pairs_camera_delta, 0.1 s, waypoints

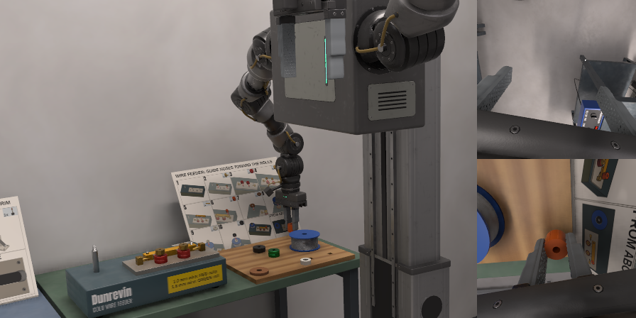R 182 228 2192, 5 98 17, -61 -10 78, 25. L 95 -119 852, 5 98 17, 41 13 -90, 110. Base. Camera 1417, -5 -98 -17

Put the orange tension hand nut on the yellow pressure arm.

R: position x=-65 y=-24 z=-59 rotation rx=-0.8 ry=-11.8 rz=-2.1 grip=-25 | L: position x=-1 y=+1 z=-1 rotation rx=+0.0 ry=+0.0 rz=+0.0 | base forward=+0 left=+0 turn_left=+0.0
